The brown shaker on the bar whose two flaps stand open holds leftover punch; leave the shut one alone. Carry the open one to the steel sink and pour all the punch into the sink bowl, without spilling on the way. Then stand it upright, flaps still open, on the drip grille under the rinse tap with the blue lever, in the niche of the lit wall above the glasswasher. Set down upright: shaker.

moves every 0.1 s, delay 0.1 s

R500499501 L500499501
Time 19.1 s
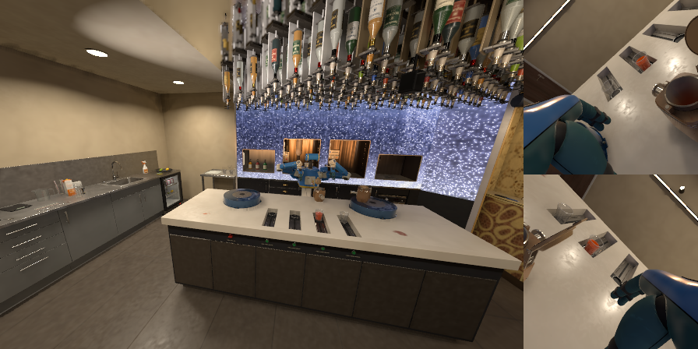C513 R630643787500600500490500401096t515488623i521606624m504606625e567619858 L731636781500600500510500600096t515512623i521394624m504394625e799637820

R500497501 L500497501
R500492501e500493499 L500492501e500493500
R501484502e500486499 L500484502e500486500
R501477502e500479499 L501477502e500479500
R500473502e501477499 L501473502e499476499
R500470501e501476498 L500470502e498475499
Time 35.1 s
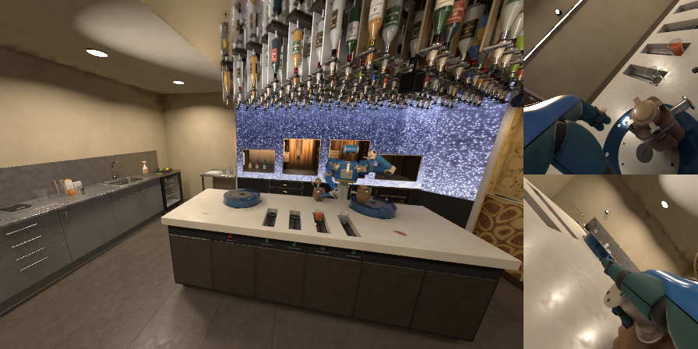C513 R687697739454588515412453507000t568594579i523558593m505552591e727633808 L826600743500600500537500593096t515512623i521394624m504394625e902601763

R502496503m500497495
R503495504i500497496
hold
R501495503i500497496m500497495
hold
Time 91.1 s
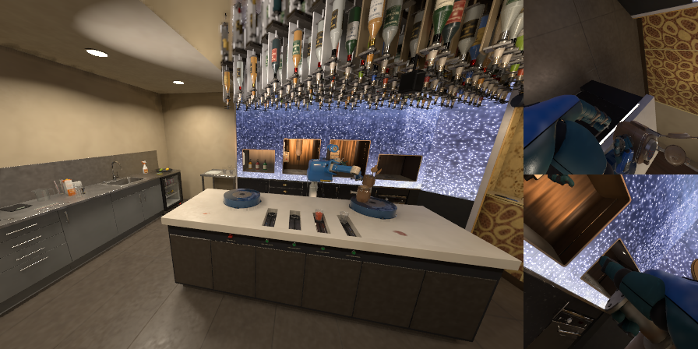C513 R870662841549579538561438549000t573591579i522544586m505538580e789602750 L851613912521480404459409510096t515512623i521394624m504394625e775642999

B519500500
B514500500
B508500500
hold
hold
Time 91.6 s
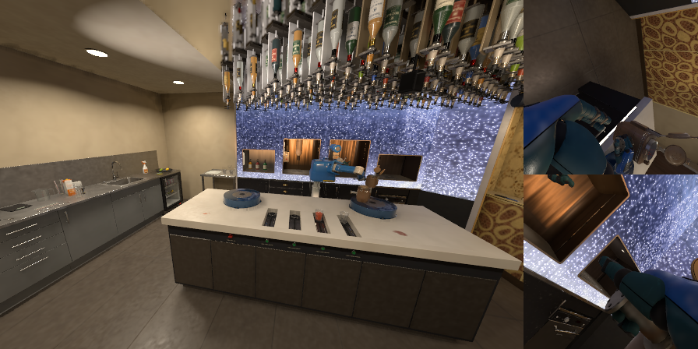C513 R876662840549579538561438549000t573591579i522544586m505538580e795602749 L858613911521480404459409510096t515512623i521394624m504394625e781642999

hold
hold
hold
R499497500
B503500503
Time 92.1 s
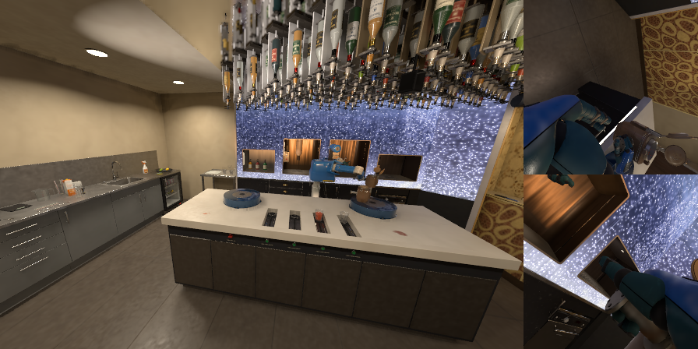C513 R876662841549579538561438549000t573591579i522544586m505538580e795602749 L858613911521480404459409510096t515512623i521394624m504394625e782642999

B511499511
B522497523
B533496534
B543495544
B552495553
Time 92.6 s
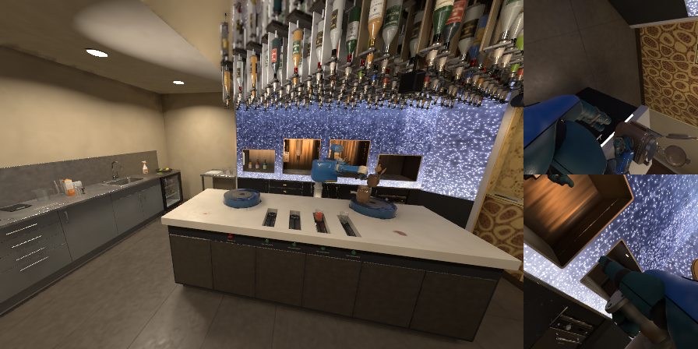C513 R890661850545578543556438554000t573591579i522544586m505538580e820602751 L865613918530480407458409506096t515512623i521394624m504394625e782642999

R502499499 B558494561
B564494567
B568494570
B569495571
B570495572
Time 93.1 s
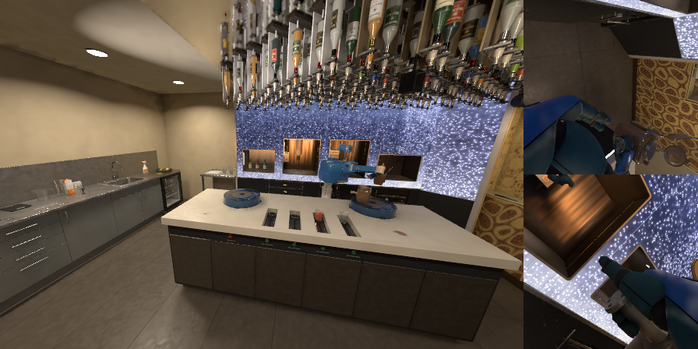C513 R927662878533578553541438566000t573591579i522544586m505538580e881602766 L886613938551481416458409495096t515512623i521394624m504394625e784642999

B565495568
B561494564
B554495557
R493494499498500498500 B548495549
B537496539
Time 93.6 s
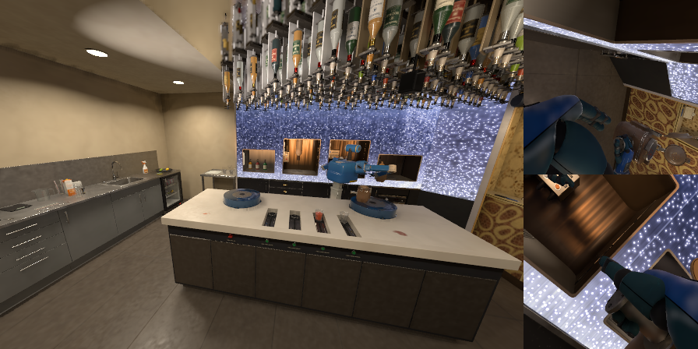C513 R953662913521579558526438574000t573591579i522544586m505538580e932602792 L900614962568480430460409487096t515512623i521394624m504394625e785642999

B527497529
B516498517
B507498507
B507494505
B513487510
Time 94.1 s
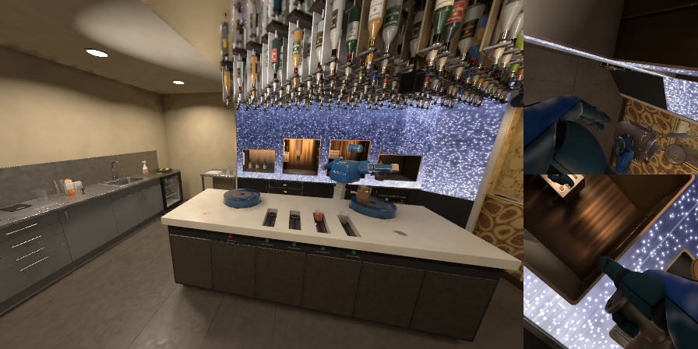C513 R958662923517579559522439576000t573591579i522544586m505538580e946602801 L902613969572480434461409484096t515512623i521394624m504394625e786643999

B522478516
B530470522
B538465527
B544460531
B548457534
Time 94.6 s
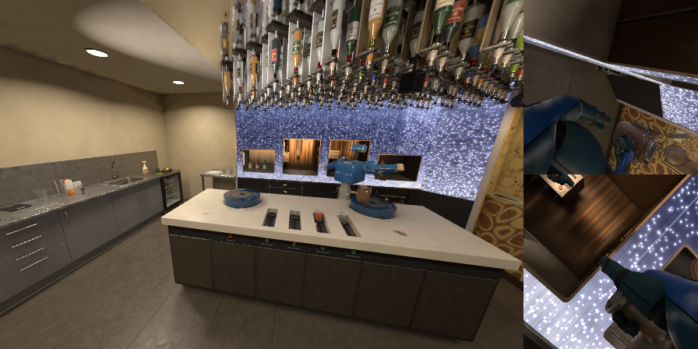C513 R976662927512579560515439577000t573591579i522544586m505538580e973602804 L917613968578480440462409481096t515512623i521394624m504394625e798642991

B550455536
B551454537
B551454537
B548457535
B543461531
